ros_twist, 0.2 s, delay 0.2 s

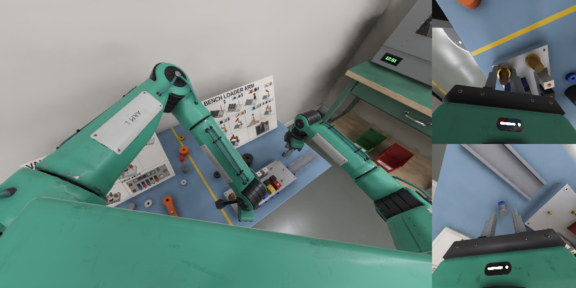R 619 -289 54, 0 0 -100, -100 6 0, 36. L 300 -69 47, 0 1 -100, 99 13 0, 28. Base. Camera 129 9 715, 58 8 -81, 14 -99 0

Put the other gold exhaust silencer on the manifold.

right_twist: {linear: {x: 0.000, y: 0.000, z: 0.000}, angular: {x: 0.00, y: 0.00, z: 0.00}}
right_gripper: {position: 0.036}
left_twist: {linear: {x: -0.001, y: 0.000, z: -0.005}, angular: {x: -0.02, y: -0.04, z: 0.64}}
left_gripper: {position: 0.042}
cmd_vel: {linear: {x: 0.000, y: 0.000}, angular: {z: 0.00}}
